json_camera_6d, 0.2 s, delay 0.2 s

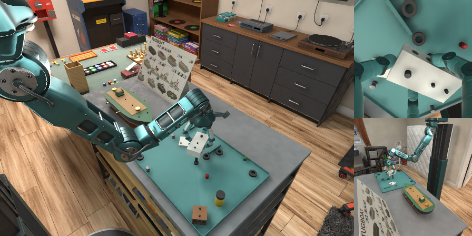R 98 85 918, 1 78 63, -44 57 -69, 60, tips 0 -37 152, 34 19 152, -34 19 152. Base. Camera 1586, 0 -78 -63
{"arm": {"position": [0.098, 0.085, 0.918], "rotation": [0.896, 0.269, -0.353, -0.444, 0.566, -0.695], "gripper": 0.060, "thumb": [0.000, -0.037, 0.152], "index": [0.034, 0.019, 0.152], "middle": [-0.034, 0.019, 0.152]}, "base": [0.000, 0.000, 0.000]}

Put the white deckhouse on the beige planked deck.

{"arm": {"position": [0.005, 0.025, 0.974], "rotation": [0.983, 0.113, -0.146, -0.184, 0.616, -0.766], "gripper": 0.045, "thumb": [0.000, -0.025, 0.149], "index": [0.018, 0.010, 0.147], "middle": [-0.018, 0.011, 0.147]}, "base": [0.000, 0.000, 0.000]}
